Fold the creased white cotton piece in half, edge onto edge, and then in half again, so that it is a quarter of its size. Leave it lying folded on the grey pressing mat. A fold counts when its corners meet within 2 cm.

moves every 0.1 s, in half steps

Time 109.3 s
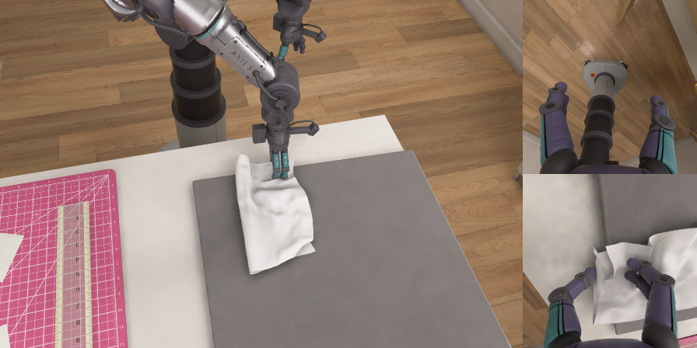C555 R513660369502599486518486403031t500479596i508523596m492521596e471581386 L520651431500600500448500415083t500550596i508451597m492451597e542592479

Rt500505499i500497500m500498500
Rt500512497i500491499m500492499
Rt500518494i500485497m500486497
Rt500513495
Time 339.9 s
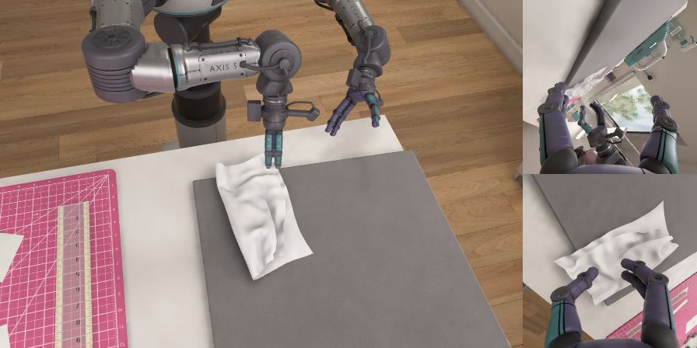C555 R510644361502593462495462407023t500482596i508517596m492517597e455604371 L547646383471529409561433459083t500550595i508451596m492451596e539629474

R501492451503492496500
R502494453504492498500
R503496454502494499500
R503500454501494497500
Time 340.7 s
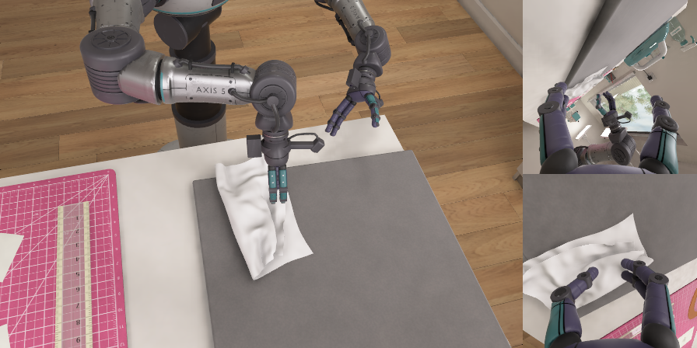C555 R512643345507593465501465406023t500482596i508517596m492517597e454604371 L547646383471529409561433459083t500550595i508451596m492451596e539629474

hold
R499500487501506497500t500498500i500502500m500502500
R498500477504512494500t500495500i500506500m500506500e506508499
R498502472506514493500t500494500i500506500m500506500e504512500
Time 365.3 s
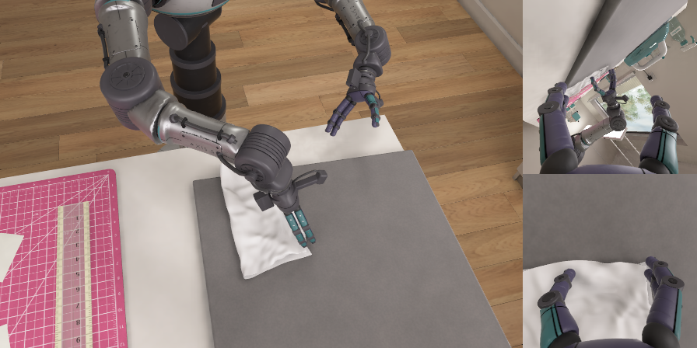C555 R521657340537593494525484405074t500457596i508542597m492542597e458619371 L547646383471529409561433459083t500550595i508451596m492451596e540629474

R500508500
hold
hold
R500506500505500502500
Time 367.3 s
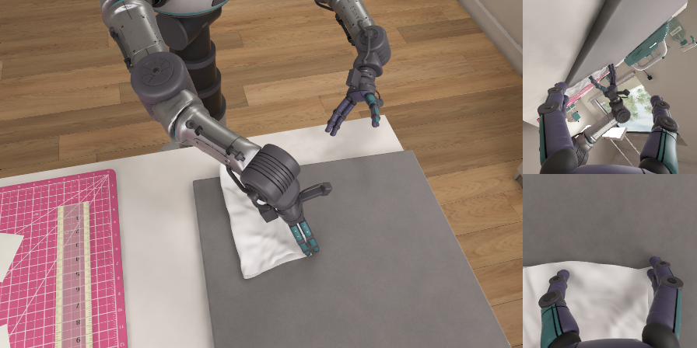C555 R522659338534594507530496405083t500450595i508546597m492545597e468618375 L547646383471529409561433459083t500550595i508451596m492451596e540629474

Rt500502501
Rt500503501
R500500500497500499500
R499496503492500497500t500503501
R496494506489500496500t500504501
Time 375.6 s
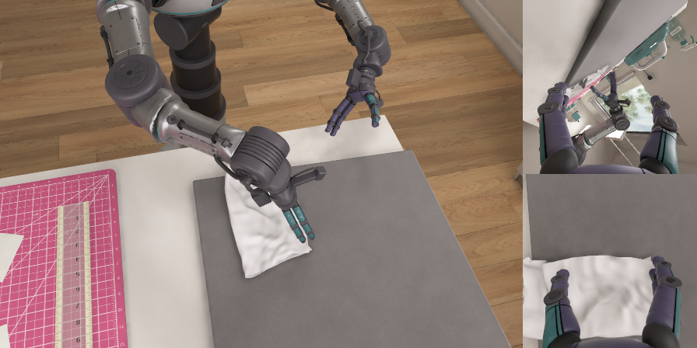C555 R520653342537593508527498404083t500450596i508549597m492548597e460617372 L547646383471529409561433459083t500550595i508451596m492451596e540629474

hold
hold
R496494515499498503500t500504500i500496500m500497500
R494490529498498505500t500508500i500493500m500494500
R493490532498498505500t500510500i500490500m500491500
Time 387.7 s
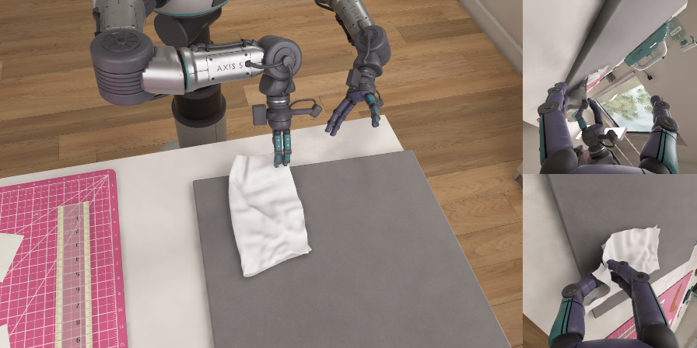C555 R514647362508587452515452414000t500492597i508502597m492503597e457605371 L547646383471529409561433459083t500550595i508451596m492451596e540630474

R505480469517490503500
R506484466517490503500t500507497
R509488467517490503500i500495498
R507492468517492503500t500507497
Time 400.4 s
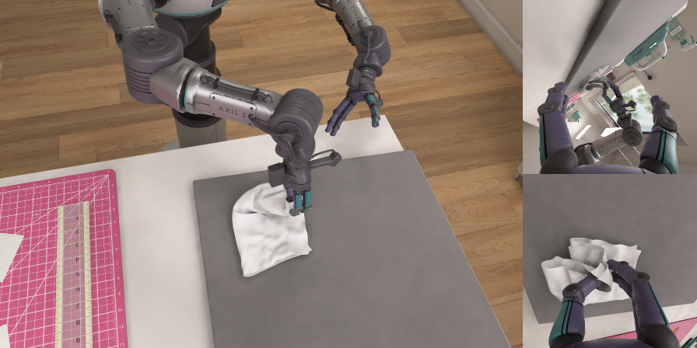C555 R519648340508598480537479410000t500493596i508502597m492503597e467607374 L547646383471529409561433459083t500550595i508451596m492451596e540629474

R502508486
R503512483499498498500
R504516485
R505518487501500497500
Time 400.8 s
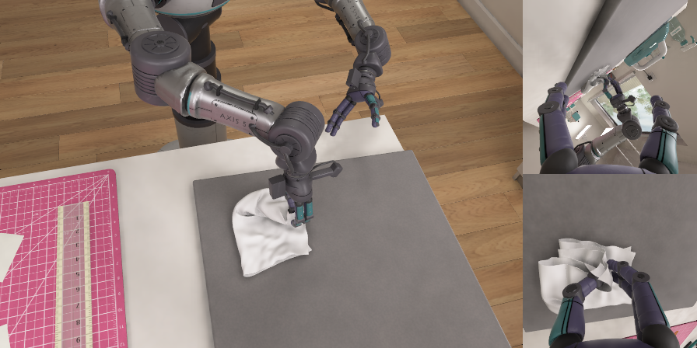C555 R520651337510597480538478410000t500493596i508502597m492503597e469609375 L547646383471529409561433459083t500550595i508451596m492451596e540629474

R504518489500500496500
R503516492
R502514495
R501512497
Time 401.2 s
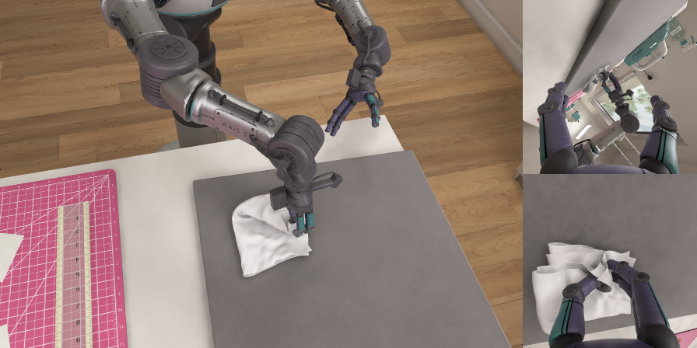C555 R521655335511597480537477410000t500493596i508502597m492503597e471611376 L547646383471529409561433459083t500550595i508451596m492451596e540629474

R499508498499500498500
R500502500
hold
hold
hold
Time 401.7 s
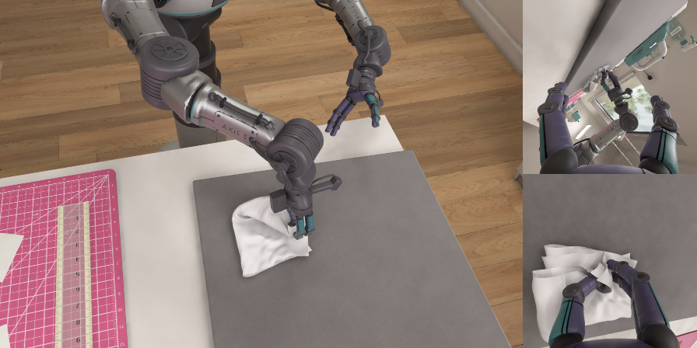C555 R521656335512597480537477410000t500493596i508502597m492503597e471611375 L547646383471529409561433459083t500550595i508451596m492451596e540629474

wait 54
R499498498
Rt500505497i500498498m500497498
R501496497t500496499i500508500m500507500
R501496497t500488500i500516500m500516500
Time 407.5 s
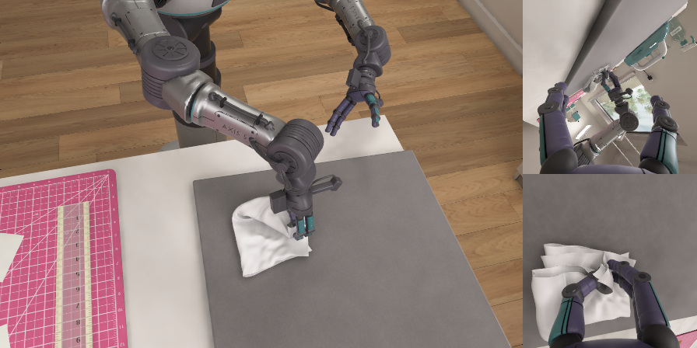C555 R521656334512597480537477410000t500492596i508503596m492504597e472611376 L547646383471529409561433459083t500550595i508451596m492451596e540629474

Rt500486500i500517500m500517500
R500498500t500490500i500512500m500512500
R500496500
R501494502t500499500
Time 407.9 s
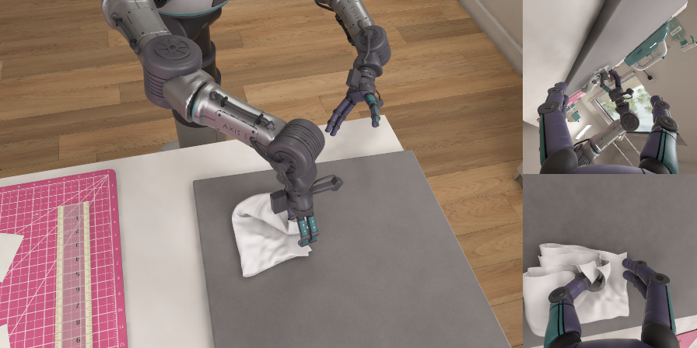C555 R521655334512597480537477410028t500480596i508519597m492519597e472611376 L547646383471529409561433459083t500550595i508451596m492451596e540630474

hold
R498498501
hold
hold
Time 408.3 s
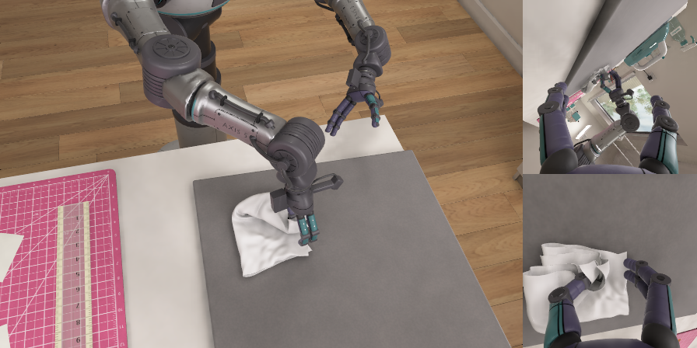C555 R521655334512597480537477410029t500480596i508520597m492520597e472611376 L547646383471529409561433459083t500550595i508451596m492451596e540629474

hold
R500494504t500498500i500502500m500502500
R499490507t500495500i500505500m500505500
R497486508t500491500i500509500m500508500
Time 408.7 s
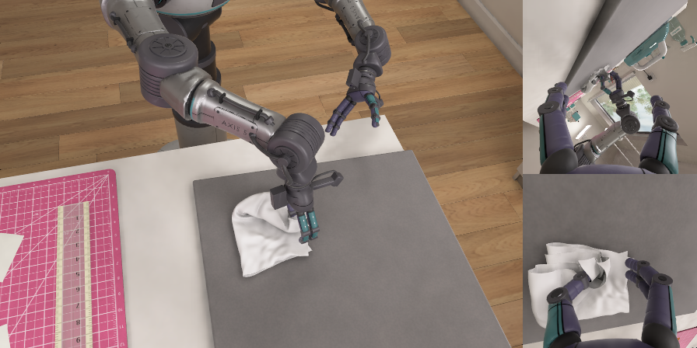C555 R521653335512597480537477410034t500477596i508522597m492523597e471610375 L547646383471529409561433459083t500550595i508451596m492451596e540629474

R498484510t500490500i500511500m500510500
R501480511i500508500
R502476508e499494498
R503474507t500498500e500496500
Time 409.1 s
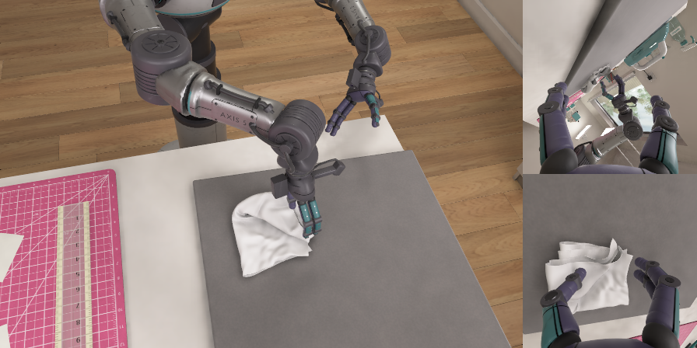C555 R521649337512597480537477410051t500468596i508531597m492531597e469608375 L547646383471529409561433459083t500550595i508451596m492451596e540629474

R503472507500502500500
R502476510496512502500
R502482514494520501500
R500486518492524502500
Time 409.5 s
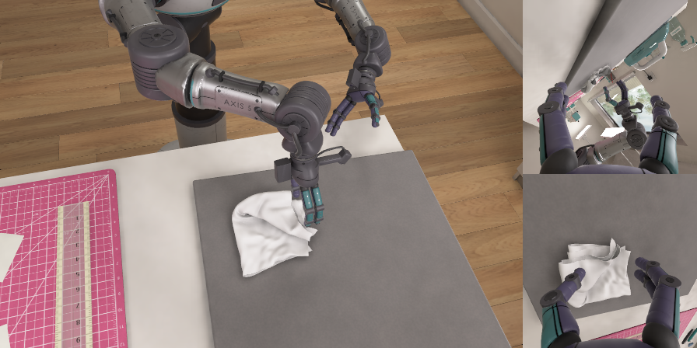C555 R522644339509596475528474408052t500468596i508532597m492531597e469606375 L547646383471529409561433459083t500550595i508451596m492451596e540629474

R499488521492526502500
R499488522492528502500
R499492522492526502500
R499494522489526501500
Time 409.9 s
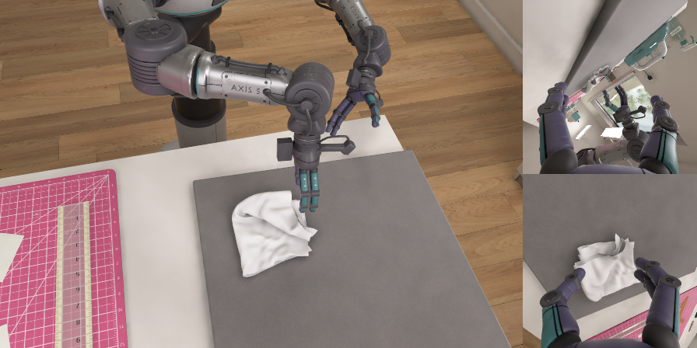C555 R521642344502595468509468406052t500468596i508532597m492531597e468604375 L547646383471529409561433459083t500550595i508451596m492451596e540629474

R500496524490526502500
R501498526492526502500
R501498526492526502500
R500500524492526502500
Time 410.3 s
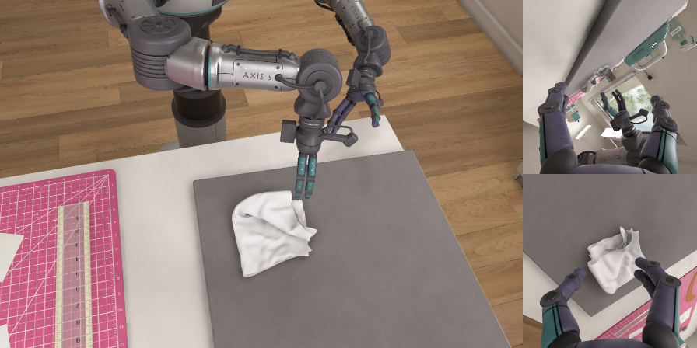C555 R521642350494592462490461408052t500468596i508532597m492531597e469602376 L547646383471529409561433459083t500550595i508451596m492451596e540629474

R500504524492526502500e511506506
R501506522492526502500
R502506519492526502500
R501508517490526502500
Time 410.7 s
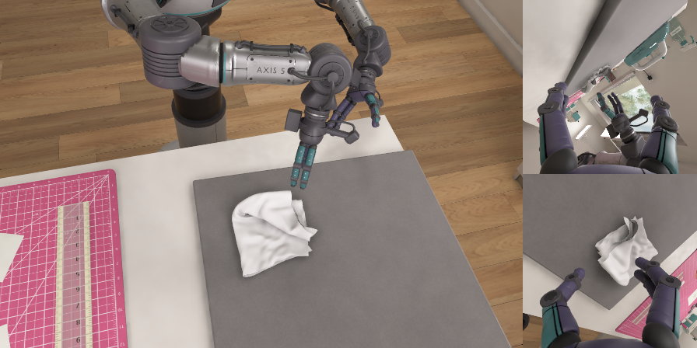C555 R522643354485589458472455415052t500468596i508532597m492531597e473603377 L547646383471529409561433459083t500550595i508451596m492451596e540630474

R501512513490526502500
R502514508492526502500
R501514506492524502500
R500508504496514500500
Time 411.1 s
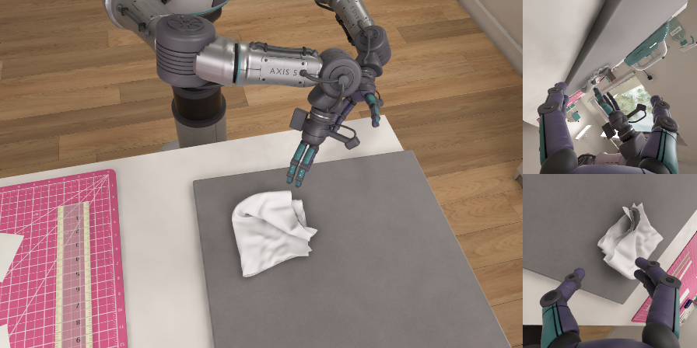C555 R522646356475586456458449425052t500468596i508532597m492531597e477604380 L547646383471529409561433459083t500550595i508451596m492451596e540630474

hold
R500500500500500500500
hold
hold
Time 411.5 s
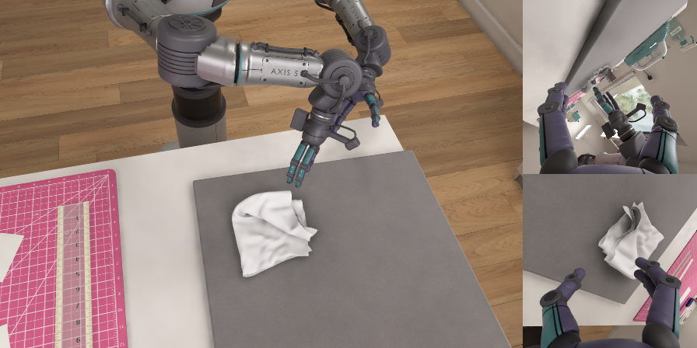C555 R522646356475586456458449425052t500468596i508532597m492531597e477604380 L547646383471529409561433459083t500550595i508451596m492451596e540630474

R494504501494492501500t500502500i500498500m500499500
R488512503490482502500t500506500i500495500m500496500
R486514502488480503500t500505500
R487512501488480503500i500495500m500495500
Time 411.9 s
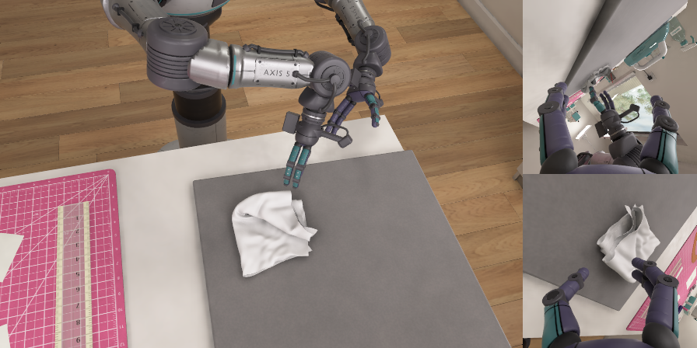C555 R520649356480582447468443424044t500472596i508528597m492528597e474604378 L547646383471529409561433459083t500550595i508451596m492451596e540630474

R488512499488478503500t500503500i500496500m500495500e483508488
R488512497486478504500t500504500m500497500
R488512497486480504500t500514497i500490498m500491498
R488512499488480503500t500501500i500499500m500499500
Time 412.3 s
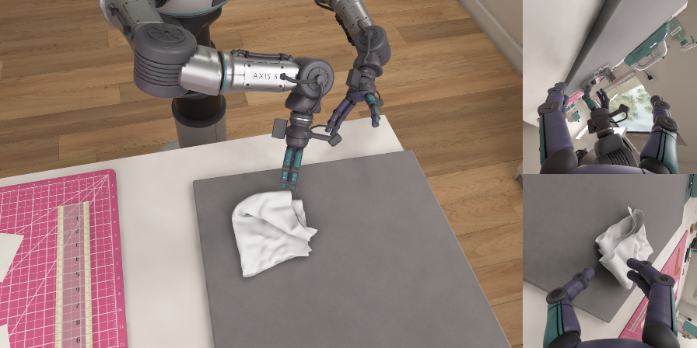C555 R517651355487576436482435426029t500481595i508521596m492521596e470605376 L547646383471529409561433459083t500550595i508451596m492451596e540629474

R489512496488480503500
R490510493488480503500
R490510493488478503500
R489512492488480503500
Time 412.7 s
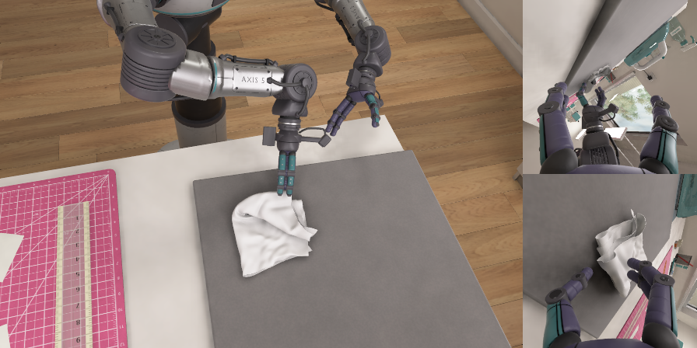C555 R515654353497569428496428431037t500476596i508524597m492524597e466606374 L547646383471529409561433459083t500550595i508451596m492451596e540629474

R494510487492488502500
R498506486
R500502487
R501502488
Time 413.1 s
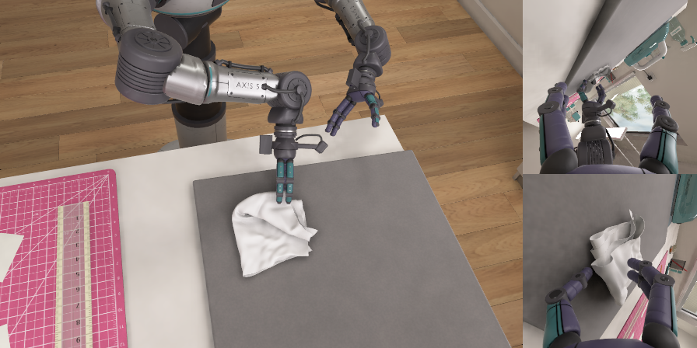C555 R515655350499568426498426432036t500476596i508524597m492524597e464606373 L547646383471529409561433459083t500550595i508451596m492451596e540629474

R501500493
hold
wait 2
Rt500503500i500496500m500496500
R499500498t500505500i500495500m500495500
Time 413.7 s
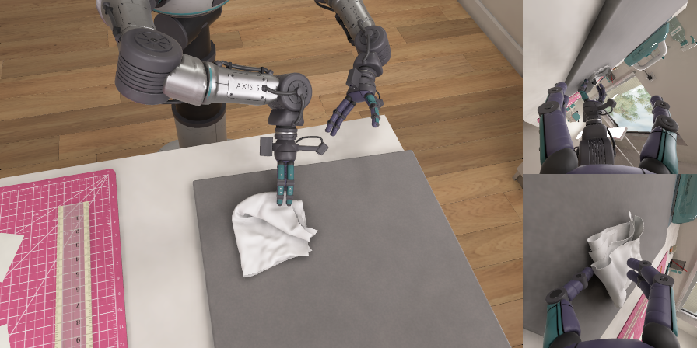C555 R515655350499568426498426432034t500477596i508522597m492522597e464606373 L547646383471529409561433459083t500550595i508451596m492451596e540629474

Ri500495500m500495500
Rt500505500i500495500m500494500
Rt500505500i500495500m500494500
Rt500505500i500495500m500494500
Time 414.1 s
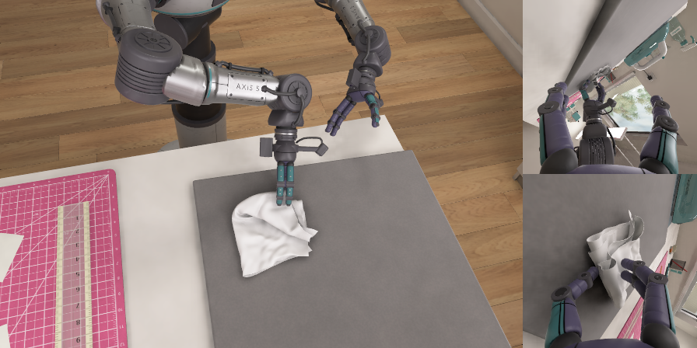C555 R515655349499568426498426432021t500483596i508516597m492516597e464607373 L547646383471529409561433459083t500550595i508451596m492451596e540629474

Rt500505500i500495500m500494500
Rt500505500i500495500m500494500
R500498500t500505500i500495500m500494500
Rt500505500i500495500m500494500
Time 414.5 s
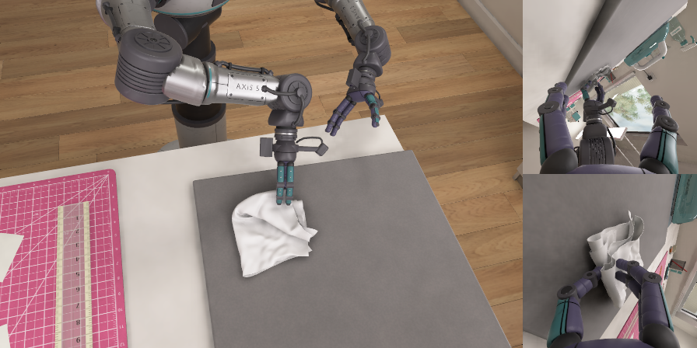C555 R515655349499568426498426432009t500489596i508511597m492509597e464606373 L547646383471529409561433459083t500550595i508451596m492451596e540629474

R498496501t500505500i500495500m500494500
Rt500505500i500495500m500494500
Rt500505500i500494500m500494499
R500498500t500505500i500494500m500493499
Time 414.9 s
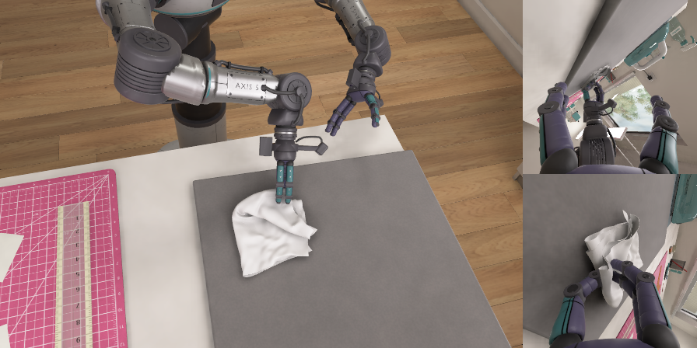C555 R515655349499568426498426432000t500494596i508506597m492503597e464606373 L547646383471529409561433459083t500550595i508451596m492451596e540629474

R500496500t500505500i500494500
Rt500506499i500493499m500494499
Rt500504498i500496498m500496498
Rt500509496i500492496m500491496
Rt500511494i500491495m500490495
Rt500511495i500491496
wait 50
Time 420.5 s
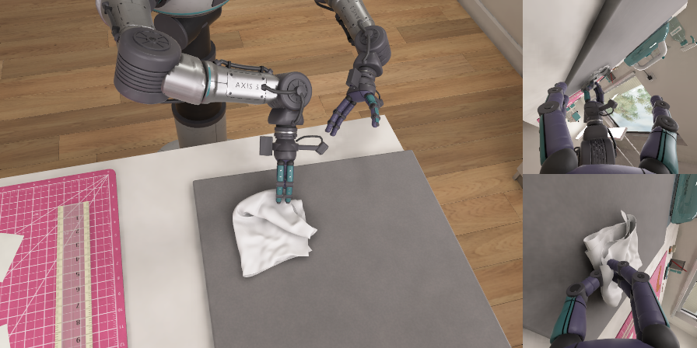C555 R515654349499568426498426432000t500495597i508503598m492502598e464606373 L547646383471529409561433459083t500550595i508451596m492451596e540629474

R499494498508504498500
R497488495517508494500
R495486494519508493500
R497484493519508493500
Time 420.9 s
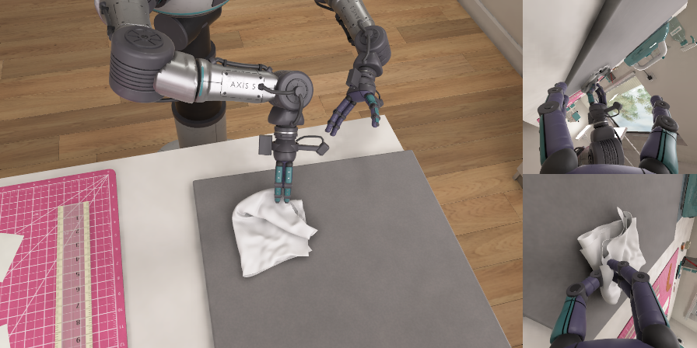C555 R514652348498576435492435424000t500495597i508503598m492502598e462605373 L547646383471529409561433459083t500550595i508451596m492451596e540629474

R497482493519508493500
R494482492518510492500e489502496
R495484489518510492500
R494484487518508492500
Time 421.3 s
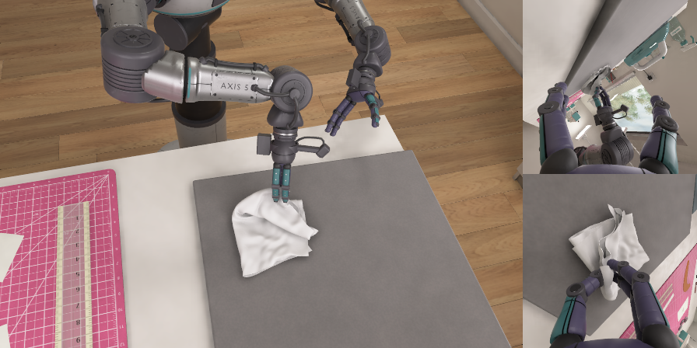C555 R513649346498585447483447417000t500495597i508503598m492502598e460605372 L547646383471529409561433459083t500550595i508451596m492451596e540629474

R493484485517510490500
R493486485517510490500
R492486484517510490500
R491486480515510489500
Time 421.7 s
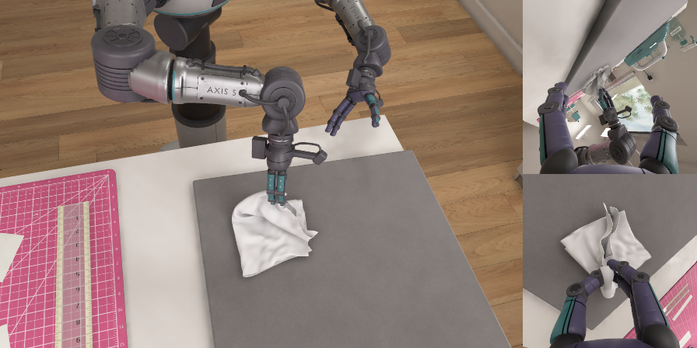C555 R512646343502591459472461412000t500495597i508503598m492502598e457604372 L547646383471529409561433459083t500550595i508451596m492451596e540629474

R490490478515510489500
R491490480516510488500
R490492478516512488500
R491494476516512486500
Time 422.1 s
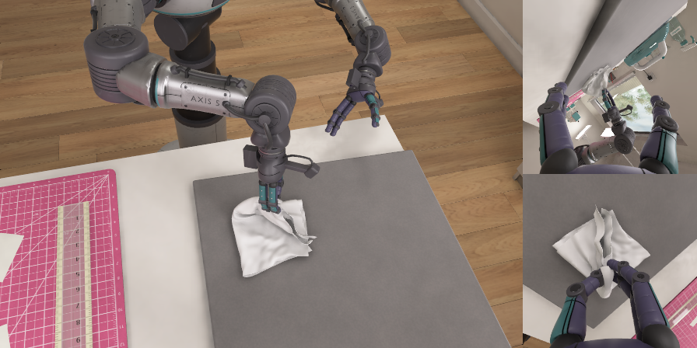C555 R510644338507595470462475411000t500495597i508503598m492502598e455604371 L547646383471529409561433459083t500550595i508451596m492451596e540629474

R492496477514510487500
R490498478514510487500
R490502478515512484500
R490506478515512484500
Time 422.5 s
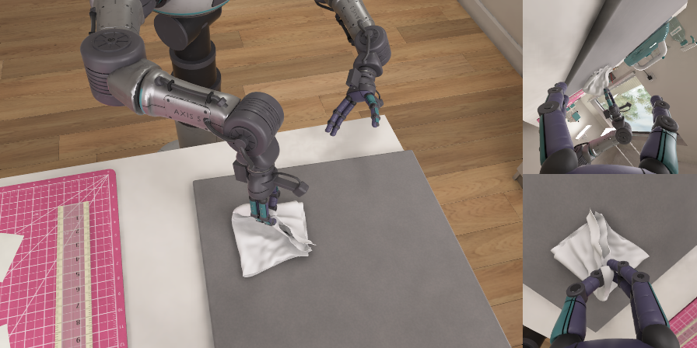C555 R508644333516597480452490413000t500495597i508503598m492502598e454605371 L547646383471529409561433459083t500550595i508451596m492451596e540629474

R490510478513512485500
R491510480513514485500
R492508482512514483500
R492508484512512483500
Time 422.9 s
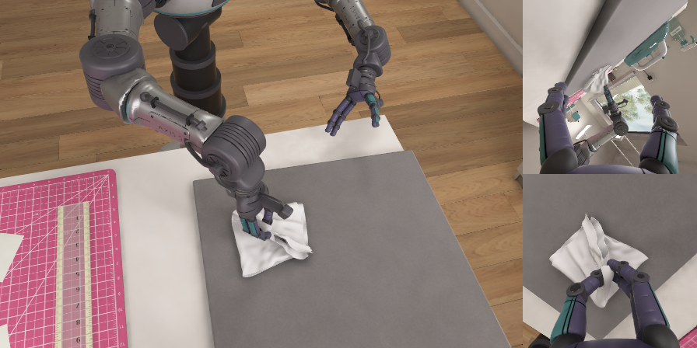C555 R506646329526596487443505418000t500495597i508502598m492502598e453607371 L547646383471529409561433459083t500550595i508451596m492451596e540629474

R492510484512512483500
R493510485510514484500
R493510490510514484500
R494510492510512484500
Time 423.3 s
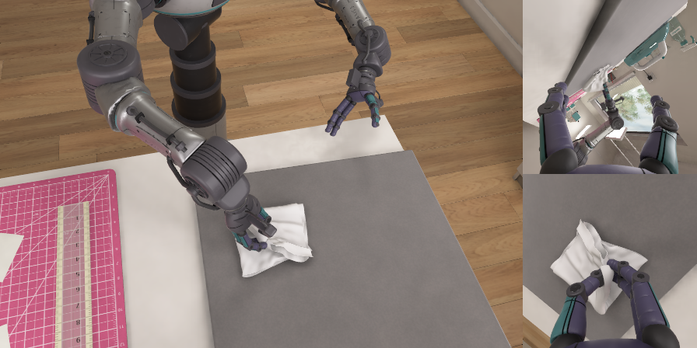C555 R505649326537593492436519425000t500495597i508502598m492502598e452609370 L547646383471529409561433459083t500550595i508451596m492451596e540629474

R497506495507508490500
hold
hold
hold
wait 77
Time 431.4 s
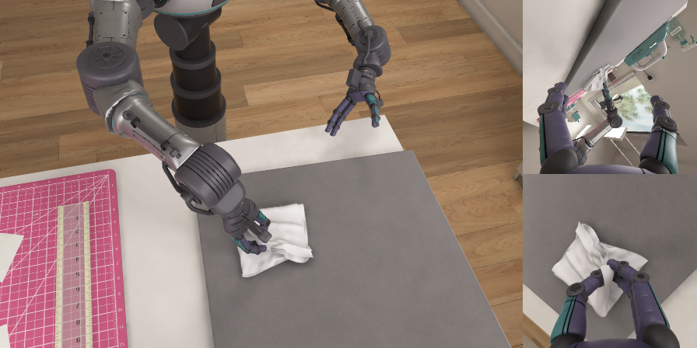C555 R505649326539592493435522427000t500495597i508502598m492502598e451610370 L547646383471529409561433459083t500550595i508451596m492451596e540629474

R496502497501502497500
R492506493503502496500
R491512491505504496500
R491514491505504496500
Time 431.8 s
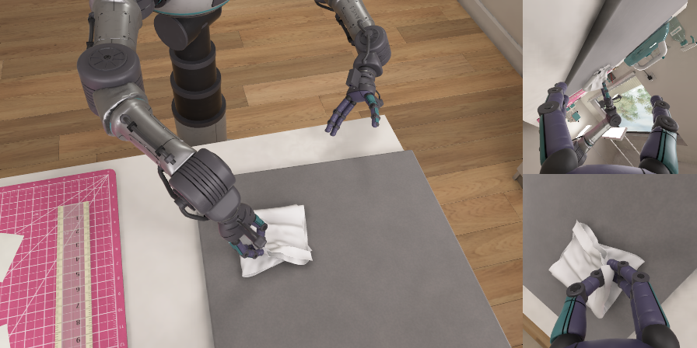C555 R504651324541591494434525429000t500495597i508502598m492502598e451611370 L547646383471529409561433459083t500550595i508451596m492451596e540629474

R491516491505504496500
R492518493505504496500
R494516496505504496500
R496512497
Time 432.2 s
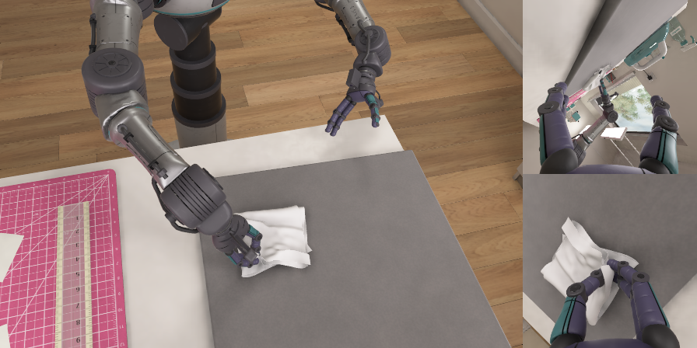C555 R502655323544590496433529432000t500495597i508502598m492502598e452613370 L547646383471529409561433459083t500550595i508451596m492451596e540629474

R498506496502502499500
R500502500
hold
hold
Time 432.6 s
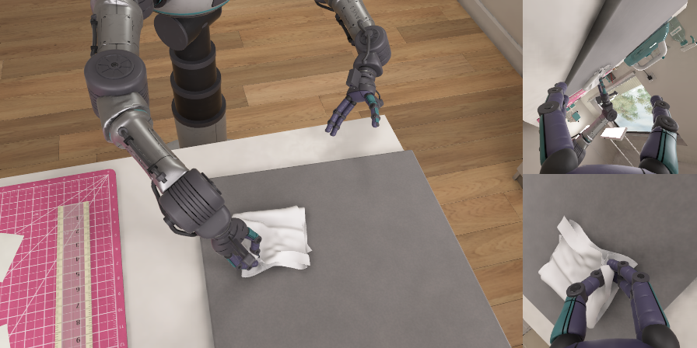C555 R502655323544590496433530432000t500495597i508502598m492502598e453614370 L547646383471529409561433459083t500550595i508451596m492451596e540629474

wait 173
R500496500t500509496i500493497m500491496
R500494500t500501498i500501499m500500498
R500494500t500489499i500513500m500513499
R500494500t500482499i500520499m500520499
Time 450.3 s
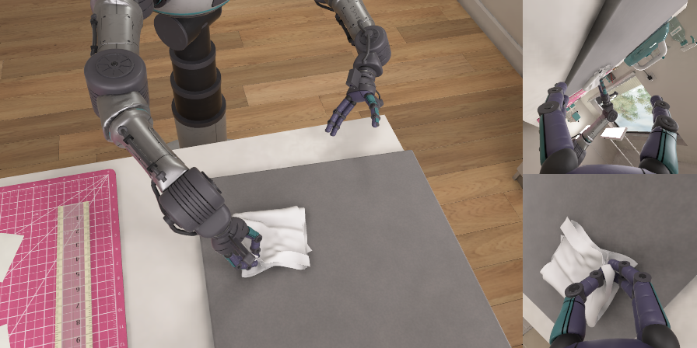C555 R502655322544590496433530432000t500493596i508505597m492504597e453614370 L547646383471529409561433459083t500550595i508451596m492451596e540629474

R498494501t500483500m500519500
R498494501
R500494500
R501490502
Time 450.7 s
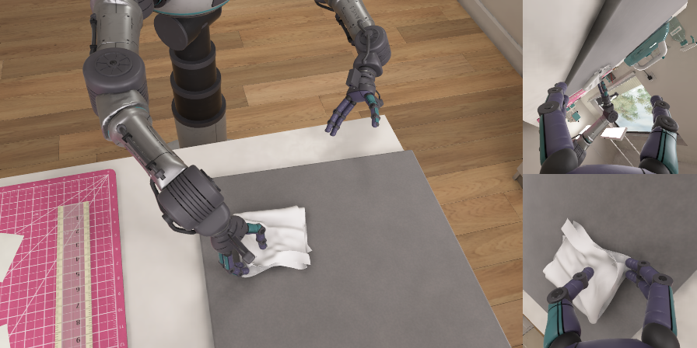C555 R502654322544590496433530432034t500477596i508522597m492522597e453613370 L547646383471529409561433459083t500550595i508451596m492451596e540629474

R503482505
R503476507
R506472508
R508470512500498500500
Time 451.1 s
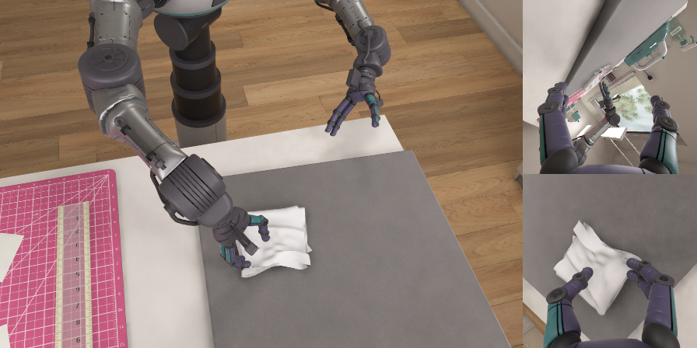C555 R503649324544590496433530432035t500476596i508523597m492523597e452611370 L547646383471529409561433459083t500550595i508451596m492451596e540629474

R509476515495488504500e501496497
R513486518493480510500
R515492522493476512500
R517494523491474513500
